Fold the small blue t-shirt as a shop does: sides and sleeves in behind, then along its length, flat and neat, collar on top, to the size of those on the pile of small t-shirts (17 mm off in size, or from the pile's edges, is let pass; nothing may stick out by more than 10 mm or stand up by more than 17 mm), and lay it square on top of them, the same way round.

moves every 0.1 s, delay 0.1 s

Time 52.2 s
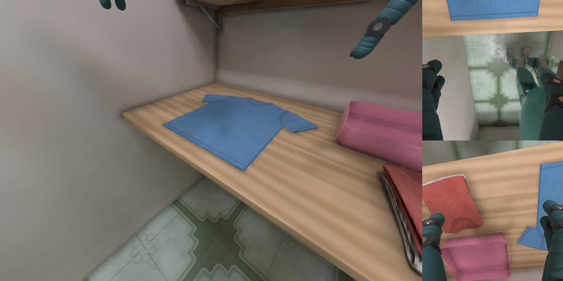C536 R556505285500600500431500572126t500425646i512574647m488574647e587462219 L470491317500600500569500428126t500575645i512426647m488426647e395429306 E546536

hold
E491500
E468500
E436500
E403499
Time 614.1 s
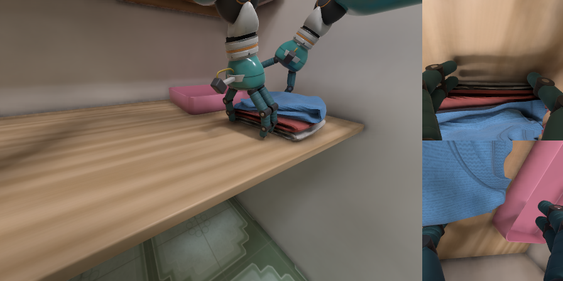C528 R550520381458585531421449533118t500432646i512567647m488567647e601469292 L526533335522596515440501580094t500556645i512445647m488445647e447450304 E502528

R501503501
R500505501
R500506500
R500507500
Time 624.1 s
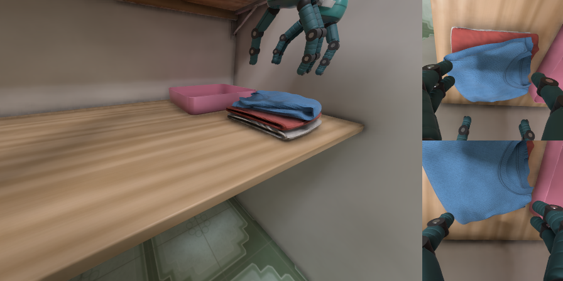C528 R563500362478597507435480573105t500438646i512560647m488560647e604452289 L540499339503598519436487576105t500562646i512440647m488440647e470435296 E502528

R502500495498501499500 L506501501
R501500498499500500500
R500500500
hold
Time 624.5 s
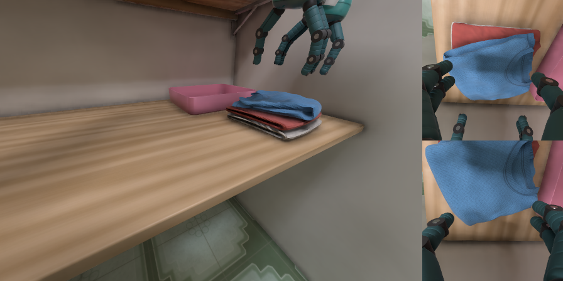C528 R564500360479598505436482575105t500438646i512560647m488560647e605452289 L542500339502598519436486575105t500562646i512440647m488440647e474436295 E502528

hold
R498502501500498499500 L501503501500498500500
R496504503499497499500 L501507503499497499500
R496506505498496499500 L501509504498496499500
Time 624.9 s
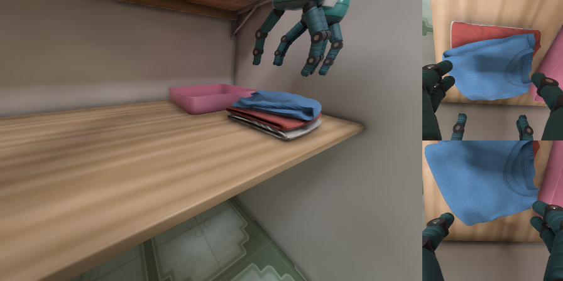C528 R563501361480598504434483573105t500438646i512560647m488560647e603452290 L542501340502598519434487574105t500562646i512440647m488440647e474437296 E502528

R496507505498495498500 L502509504498495498500
R496508505498495498500 L503511503499495498500
R496508504498495498500 L503512502499495498500
R496509505498494497500 L502512503498494498500
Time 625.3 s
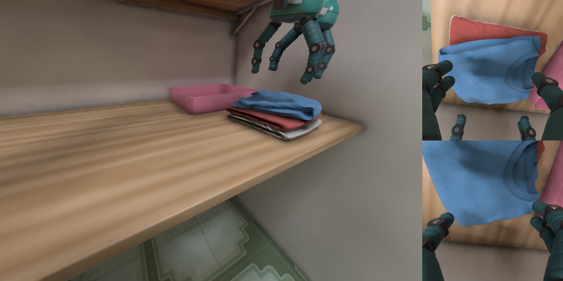C528 R562504362482598500429487569105t500438646i512560647m488560647e599453292 L543505341503598517429490570105t500562646i512440647m488440647e476440296 E502528

R496509506498494497500 L502511504498493498500
R496511505498494497500 L502512503498493498500
R497512503498494497500 L503512501498494498500
R498512501498495498500 L502511501499495498500
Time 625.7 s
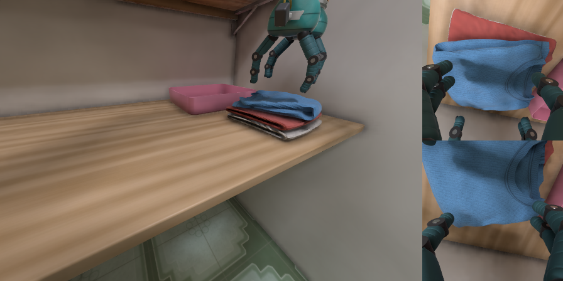C528 R560508364486599495422492563105t500438646i512560647m488560647e591455296 L544510342504599514422494562105t500562646i512440647m488440647e477444296 E502528

R499511500499496499500 L501511501499497498500
R500511500 L500512500
R500511500 L500511500
R500507500 L500506500
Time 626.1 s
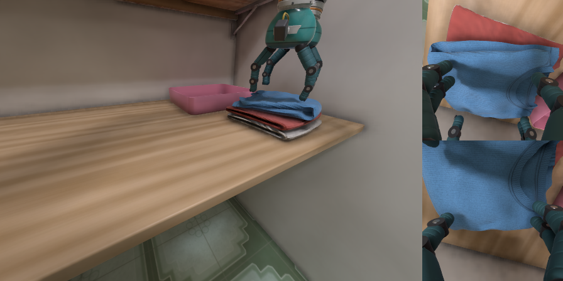C528 R560513365488599493420494559105t500438646i512560647m488560647e589458297 L544515343506599513420497560105t500562646i512440647m488440647e477447297 E502528

hold
hold
R500504500e500498500 L500504500
R500508500 L500508500
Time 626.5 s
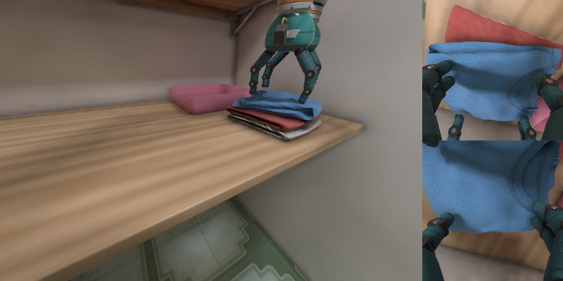C528 R560515365488599493420494559105t500438646i512560647m488560647e589458297 L544517343506599513420497560105t500562646i512440647m488440647e477448297 E502528

R500508499 L500509500
R499508499 L500507500
R500507500 L500506499
R500506501 L500505499
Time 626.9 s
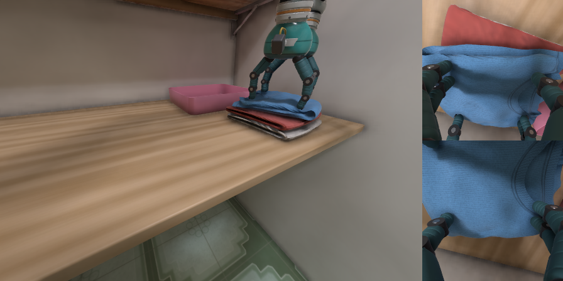C528 R560518364488599493420494559105t500438646i512560647m488560647e589459297 L544520343506599513420497560105t500562646i512440647m488440647e477450297 E502528

hold
R500501500
hold
Li500499500
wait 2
R500501500 L500501501
R500502500499500499500 L500502501
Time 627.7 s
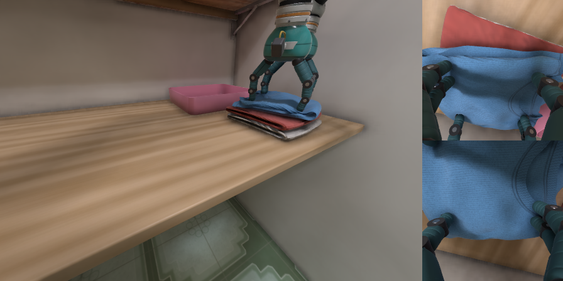C528 R560519364488599493420494559105t500438646i512560647m488560647e589460297 L544521342506599513420497560105t500562646i512439647m488440647e477450298 E502528

R500503500 L500504500
R500503500 L499504500499499499500
R500504500 L499504500
R500503501 L500504500
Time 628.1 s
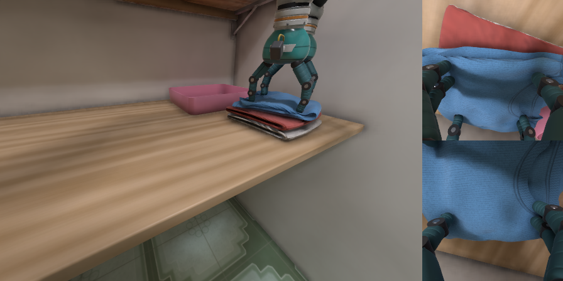C528 R560521364489599492420496559105t500438646i512560647m488560647e588461297 L544522343507599512419498559106t500562646i512439647m488440647e477451298 E502528

R500502501500500499500
Li500501500m500499500
hold
hold
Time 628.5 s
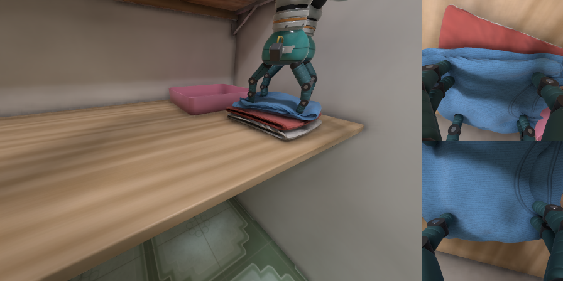C528 R560521365490599492419496559105t500438646i512560647m488560647e587461298 L544522343507599512419499559106t500562646i512439646m488439647e477452298 E502528

R500501500 L500502500500501500500
R500502500500501501500
R500502499 L499501499500501500500m500500499
R500501499500502500500t500500499 L498501499499502500500
R499500499500502500500 L498501499500502500500
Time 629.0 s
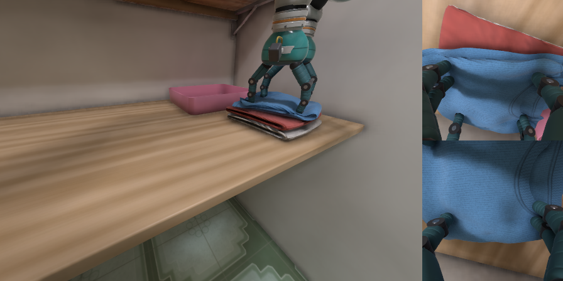C528 R560522364489599492420496560105t500438646i512560647m488560647e588461297 L544522342508599511420500560106t500562646i512439646m488439647e476452298 E502528

R499500498500502500500 L497501500500502500500i500502501
R499500498500503500500m500501500 L497501500500503500500t500500499
R500501498500503500500 L497501499500503500500m500500501
R499501498 L497501500500502500500
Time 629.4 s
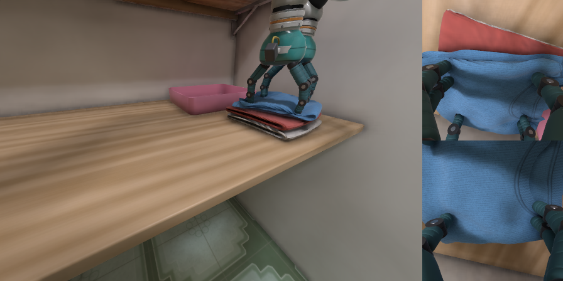C528 R559522364490599493422496563105t500438645i512560647m488561647e589461297 L543523342509599510422501563106t500562646i512439647m488439646e474451299 E502528

R499501498500502500500 L497500500500502501500
Rt500500501m500499500
hold
Lt500500501
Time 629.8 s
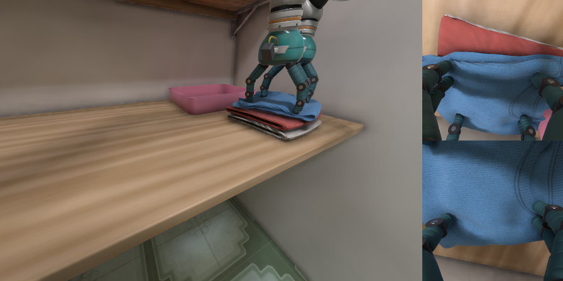C528 R559522363490599493424497565106t500438645i512560647m488561647e590461297 L542522342509599510424500565106t500562645i512439647m488439647e473451299 E502528

hold
Rt500499500 Lm500501500
hold
R500500500 Li500501500
R500498500 L500499500t500501500
R500496500 L500496500
R500495501 L500494501
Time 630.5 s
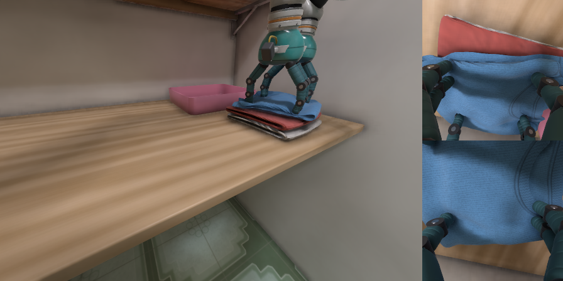C528 R559521363490599493424497565106t500438646i512560647m488561647e590461297 L542522342509599510424500565105t500562646i512440647m488439647e473451299 E502528

R500494501 L500494501
R500493500 L501493501i500499500
R500492500 L501492500
R500491500 L501492500501500500500
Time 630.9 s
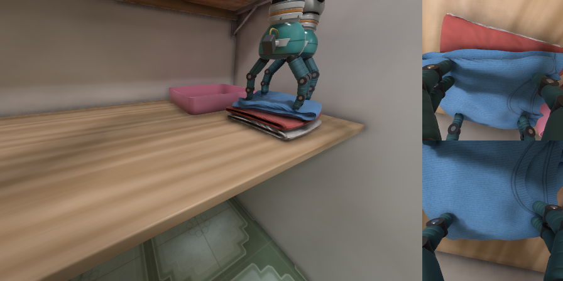C528 R559518363489599493424497565106t500438646i512560647m488561647e590460297 L542519342509599510424500565106t500562646i512440647m488439647e474450299 E502528

R500492501 L501493500
R501495501 L501496500
L500498500500501501500
hold
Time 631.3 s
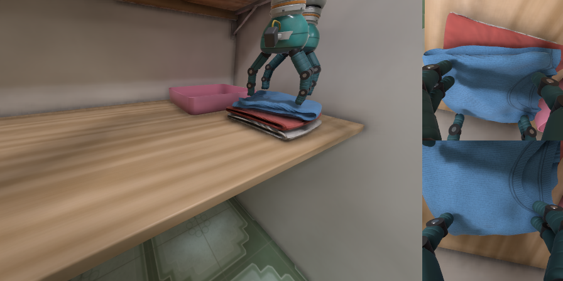C528 R559516363489599493424496565106t500438646i512560647m488561647e590458297 L542517342509599511424499565106t500562646i512439647m488439647e474448299 E502528

R500500500 L500500500500500500500
R500499500 L501500500t500496500i500503500m500504500
R500494500500501501500 L502496499502501502500t500488500i500511500m500512500
R500488500500502501500 L504491497504503504500i500511500
R500483500501502501500 L506488495505503505500t500491500i500511500m500512500
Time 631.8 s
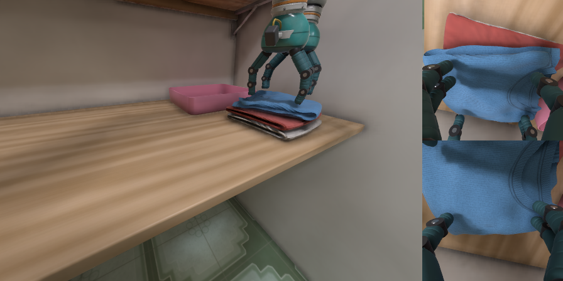C528 R559515363489599493424496565106t500438646i512560647m488561647e590458297 L543516342507599512425497566099t500558646i512442647m488443647e475448298 E502528

R500481501501502501500 L508488493506503506500t500495500i500511500m500512500
R500481501501502501500 L510488492506504506500t500496500i500511500m500512500
R501481502500502500500 L510489491505504505500t500495500i500511500m500512500
R501481503500502500500e494487500 L511491490505504505500t500493500i500512500m500512500
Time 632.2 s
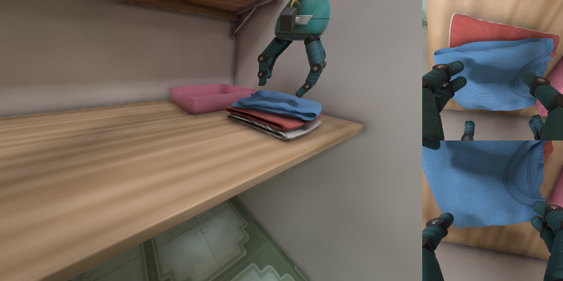C528 R559507364487599495427494568106t500438646i512560647m488561647e590455296 L546511340500598520429486569075t500549646i512456647m488458647e480443295 E502528

R500481503501502501500 L511493489506504506500t500492500i500512500m500505500
R501483501501503501500 L513497488507504506500t500491500i500505500m500505500
R502486500 L514499488509504506500t500489500i500505500m500504500
R502488500501502500500 L514502488510505506500t500499500m500502500
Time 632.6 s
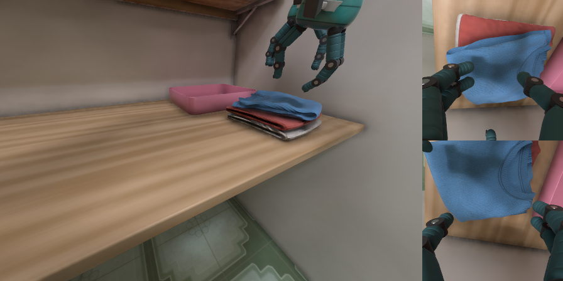C528 R560498365486599496429493570106t500438646i512560647m488561647e589450296 L551507335493595529435474571056t500541646i512468647m488467647e487440290 E502528

R501489500501502501500 L515504487510505505500t500494499i500508499m500507499
R501490500 L516505485510505505500t500495500i500501500m500501500
R501491500501501501500 L516506485510505505500t500492499i500504499m500505499
R500491499501501501500 L512505489507504504500t500497500i500498500m500498500
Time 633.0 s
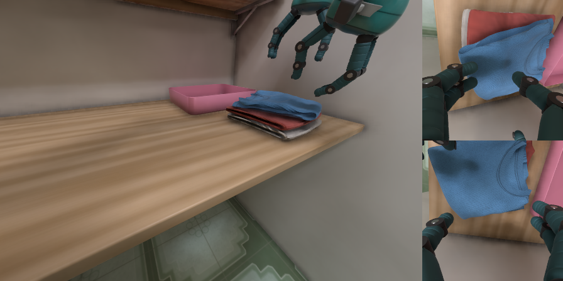C528 R560494365485599497431492572106t500438646i512560647m488561647e589448295 L557509330488589544443458571044t500534645i512473647m488473646e494439285 E502528

R501492499501501501500 L505503495503502502500t500499500i500498500
R500495500
R499499500
hold
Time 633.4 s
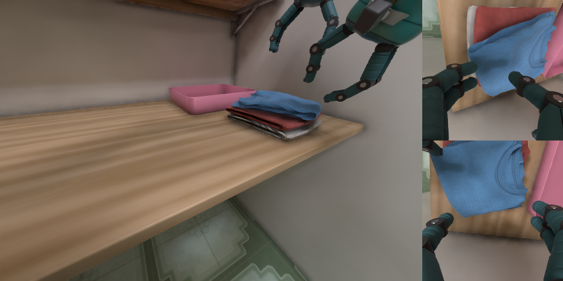C528 R561490365484599499432490573106t500438646i512560647m488561647e591446295 L560510327486585550447451570042t500530645i512472646m488471646e498440281 E502528

hold
R501500500
hold
hold
R501500500
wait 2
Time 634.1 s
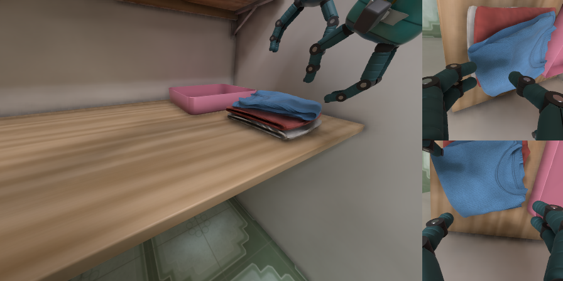C528 R561490364484599499432490573106t500438646i512560647m488561647e591446295 L560510327487586550447451570042t500530645i512471646m488471646e498440281 E502528

hold
R500499499500501500500 L501500499502500501500t500495500i500505500m500504500
R500498499 L502501498503501502500
R501496499 L502502498504502503500m500504500
R501495500501500501500 L502503498504502503500t500497500
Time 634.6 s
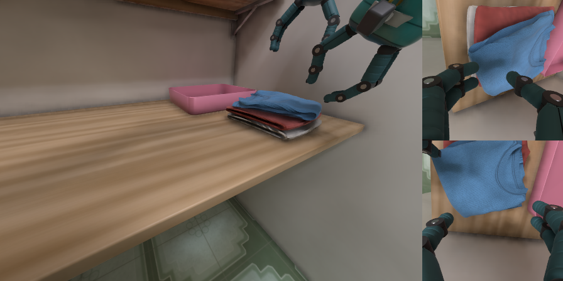C528 R561490364484599499433490573106t500438646i512560647m488561647e591446294 L561510327485584552449448569035t500526645i512475646m488474646e499440281 E502528

R500495500 L503504496505502503500t500492498i500505499m500506499
R500496499501501501500 L503504496506502503500t500498500i500502500m500501500
R500495499501501501500 L503505496506502503500t500501500i500499500
R500494499501501501500 L504507496506502504500i500498501
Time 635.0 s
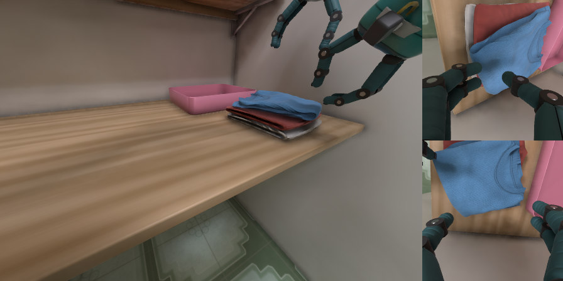C528 R561488364482598501433488574106t500438646i512560647m488561647e592445294 L562512326483579560454440566027t500522645i512478646m488477646e502441278 E502528

R500494499501501501500 L504507497506502504500
R500494500 L503506497506502504500
R501494500501500501500 L503507497507502504500
R501494499501501501500 L504508497507501504500
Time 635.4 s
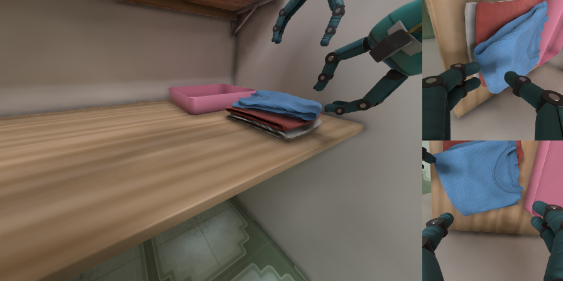C528 R561485364481598502434486574106t500438646i512560647m488561647e594444293 L563515324480571568460431560031t500524645i512476647m488476646e507444273 E502528

R501494498501501501500 L504509497507500504500
R500495499 L503509497506501504500
R501495499501501501500 L502509498506501504500
R500495499 L502509499506500504500
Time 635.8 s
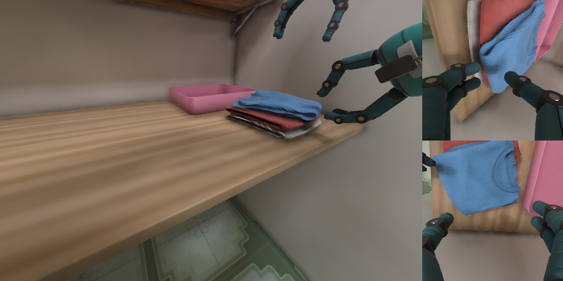C528 R561483363480598504435484574106t500438646i512560647m488561647e595444292 L564518323477563574465424555031t500525645i512476647m488476646e511448270 E502528

R501496500 L503509498505500503500
R500497500501500500500 L502506498504501502500e503512498
L501504499
hold
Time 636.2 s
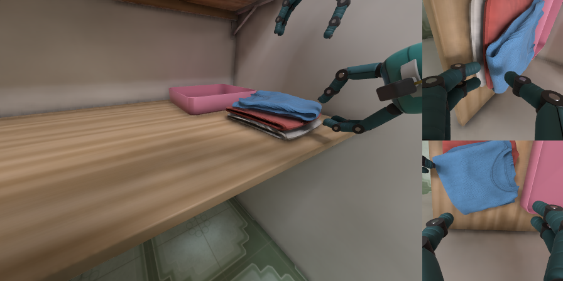C528 R561481363480598505436483575106t500438646i512560647m488561647e596443291 L565522323475557578468419550032t500525645i512476647m488476646e514455267 E502528

hold
hold
R500499500
hold
R499499500
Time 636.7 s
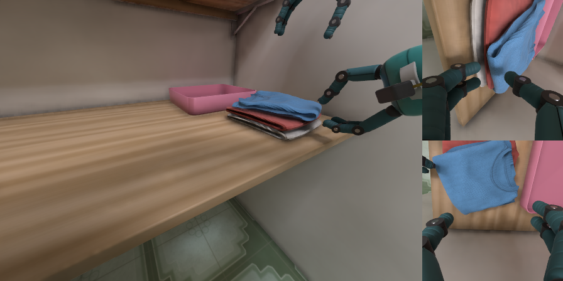C528 R561481363480598505436483575106t500438646i512560647m488561647e596443291 L565522323476557578468419549032t500525645i512476647m488476646e514455267 E502528

hold
hold
hold
L499501502
L498502504499499500500
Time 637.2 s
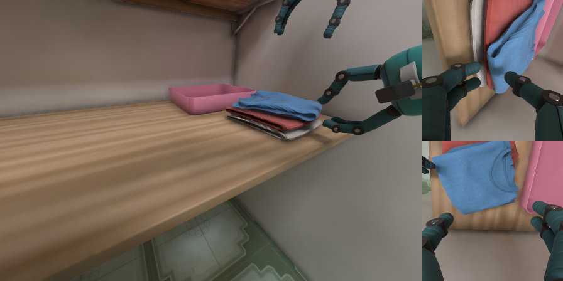C528 R561481363480598505436483575106t500438646i512560647m488561647e596443291 L565522323476557578468419549032t500525645i512476647m488476646e514455267 E502528

L497502505499498500500
L496502506
L496501506499499500500
L496501506499498500500
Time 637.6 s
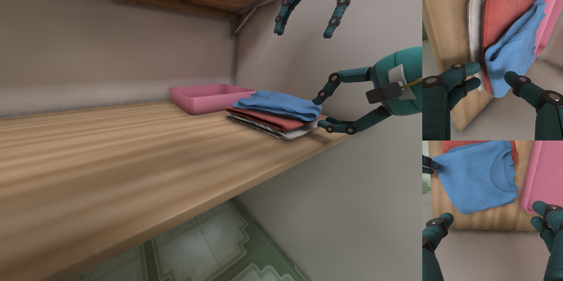C528 R561481363480598505436483575106t500438646i512560647m488561647e596443291 L564523325474558577467420550032t500525645i512476647m488476646e513456268 E502528

L497500506
L497498505
L496495505
L497495504
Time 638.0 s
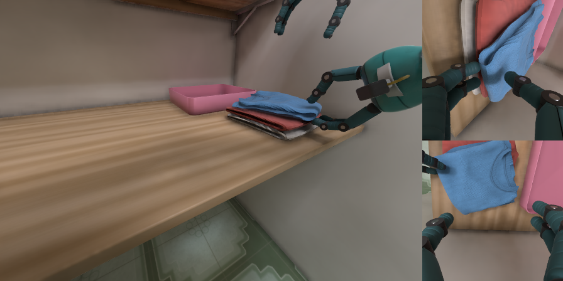C528 R561481363480598505436483575106t500438646i512560647m488561647e596443291 L562522327473559576467420550032t500525645i512476647m488476646e512457269 E502528

L497495504
L497495504
L497496504
L497497503
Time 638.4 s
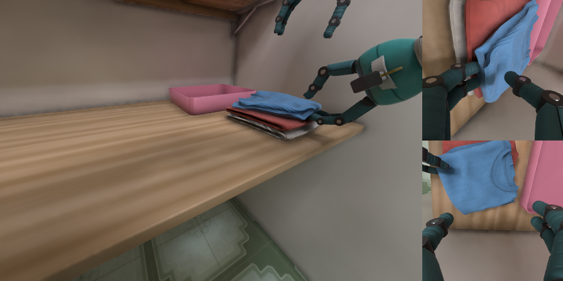C528 R561481363480598505436483575106t500438646i512560647m488561647e596443291 L561520329473559576466420550032t500525645i512476647m488476646e511454271 E502528

L498497503
L498498502
hold
hold
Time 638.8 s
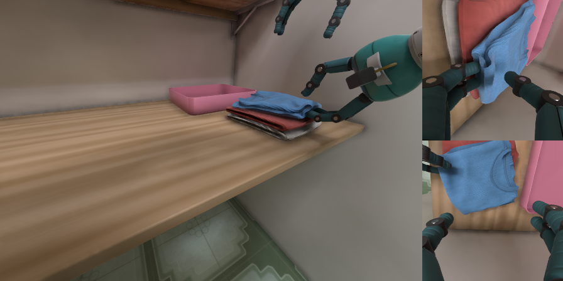C528 R561481363480598505436483575106t500438646i512560647m488561647e596443291 L560519330473559576466420550032t500525645i512476647m488476646e510453272 E502528

L500500500
hold
Lt500497500i500505499m500503500
Lt500496500i500506499m500504500
Lt500496500
Lt500496500i500505500m500504500
L501501499t500496500i500504500m500504500
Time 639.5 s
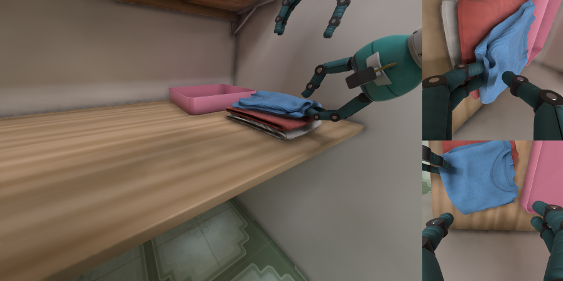C528 R561481363480598505436483575106t500438646i512560647m488561647e596443291 L560519330473559576466420550024t500521645i512481646m488480646e510453272 E502528

Lt500496500i500504500m500504500
L500501499t500496500i500504500m500504500
L501500499t500496500i500504500m500504500
Lt500496500i500504500m500504500
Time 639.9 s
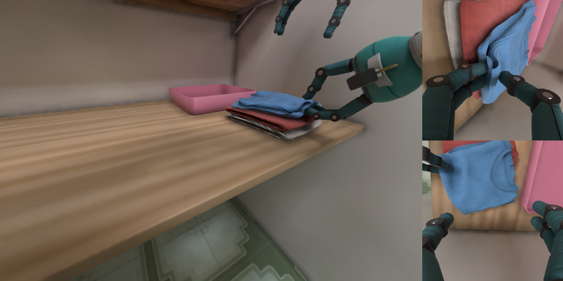C528 R561481363480598505436483575106t500438646i512560647m488561647e596443291 L560520330473559576467420550013t500516645i512486646m488484646e510453272 E502528

L501501499t500496500i500505500m500504500
L501501499t500496500m500504500
Lt500496500i500505500m500504500
Lt500495500i500505500m500505500
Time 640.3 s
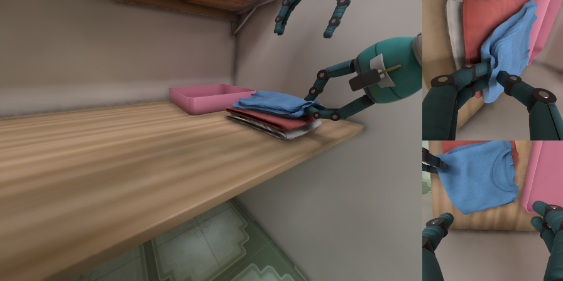C528 R561481363480598505436483575106t500438646i512560647m488561647e596443291 L561520329473559576467420550007t500513646i512489647m488488647e511453271 E502528

Lt500495500i500506500m500505500
Lt500496499i500507499m500506499
Lt500499499i500508499m500507499
Li500507498m500507499
Li500504498m500507499
Lm500508499
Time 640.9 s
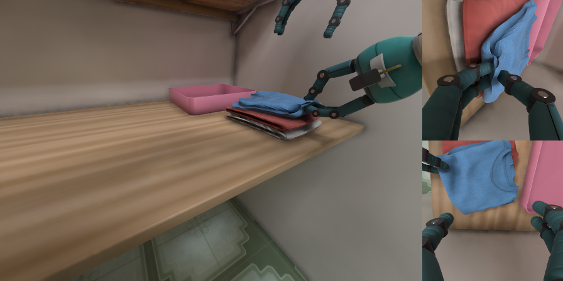C528 R561481363480598505436483575106t500438646i512560647m488561647e596443291 L561520329473559576467420550006t500515647i512493648m488492648e511453271 E502528

Lt500494498i500505498m500504498
Lt500487495i500511496m500508496
Lt500481491i500516493m500512493
L500500499500500501500t500479490i500518492m500515492
L500500498500501501500i500517492
L500501496501501501500
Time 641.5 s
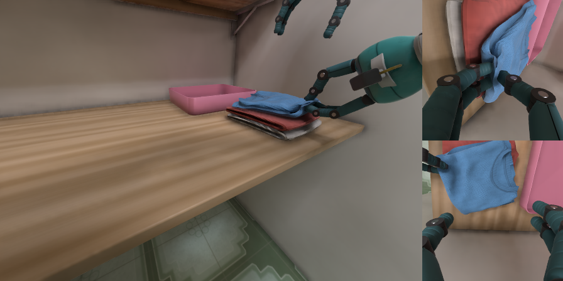C528 R561481363480598505436483575106t500438646i512560647m488561647e596443291 L561520329472559576467420550003t500514646i512493648m488494647e511454271 E502528

L499500496501501501500
L498501496501501502500
L498500497501501502500
L498501496501501502500
